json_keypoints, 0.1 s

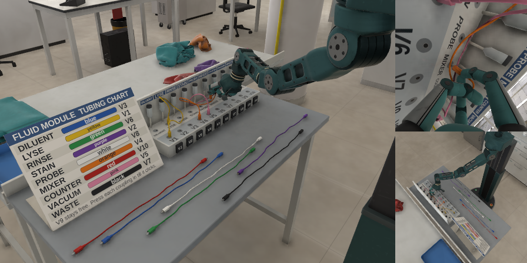R 703 -213 982, 79 10 -61, 61 -6 79, 14, tips 0 30 107, 7 4 148, -7 4 148. Base. Camera -168 782 1625, 59 -60 -54, -72 -69 0
{"arm": {"points": [608.2, -225.2, 1054.5, 692.2, -212.1, 968.0, 713.4, -214.2, 995.1], "thumb": [0.0, 29.8, 106.6], "index": [7.4, 4.3, 148.4], "middle": [-7.1, 4.1, 148.5]}, "base": [0.0, 0.0, 0.000]}

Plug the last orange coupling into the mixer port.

{"arm": {"points": [612.0, -227.9, 1050.6, 694.8, -214.1, 962.8, 717.8, -216.7, 991.9], "thumb": [0.0, 29.7, 105.9], "index": [-9.1, -5.5, 136.0], "middle": [9.7, -5.2, 136.5]}}
